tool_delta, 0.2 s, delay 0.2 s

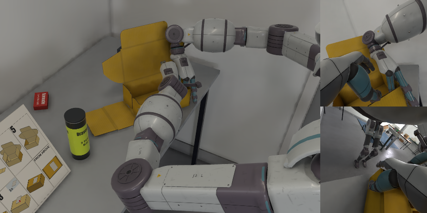R 149 952 1246, -1 100 4, 31 4 -95, 23, tips 32 63 148, 34 157 140, 6 56 143. L 88 872 1200, 12 83 55, 30 50 -81, 72, tips 21 -12 153, 30 -104 154, 6 -105 154. Base. Camera 1810, 3 65 76, 100 -4 0

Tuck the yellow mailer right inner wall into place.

R501500511500501500484t492504498i500500500m501496498 L499500501500500500503t500503501i500500500m500500500 B500500500
